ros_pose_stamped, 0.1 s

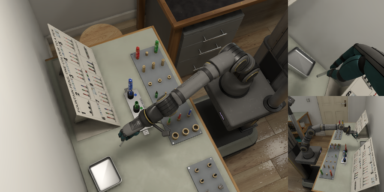R 672 129 1020, 33 0 -94, 94 0 33, 0, tips 13 30 105, 14 45 106, 5 38 54. Base. Camera 776 476 2148, -19 -39 -90, -92 38 3
pose: {position: {x: 0.6717, y: 0.1290, z: 1.0201}, orientation: {x: 0.697, y: 0.697, z: 0.118, w: 0.119}}
gripper: {position: 0.0000}
thumb: {thumb_x: 0.0130, thumb_y: 0.0305, thumb_z: 0.1048}
index: {index_x: 0.0136, index_y: 0.0455, index_z: 0.1056}
middle: {middle_x: 0.0052, middle_y: 0.0377, middle_z: 0.0541}
base: {forward: 0.0000, left: 0.0000, turn_left: 0.000}

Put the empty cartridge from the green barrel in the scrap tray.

pose: {position: {x: 0.7026, y: 0.1469, z: 0.9996}, orientation: {x: 0.685, y: 0.685, z: 0.176, w: 0.177}}
thumb: {thumb_x: 0.0143, thumb_y: 0.0385, thumb_z: 0.1025}
index: {index_x: 0.0146, index_y: 0.0373, index_z: 0.1027}
middle: {middle_x: 0.0052, middle_y: 0.0377, middle_z: 0.0539}
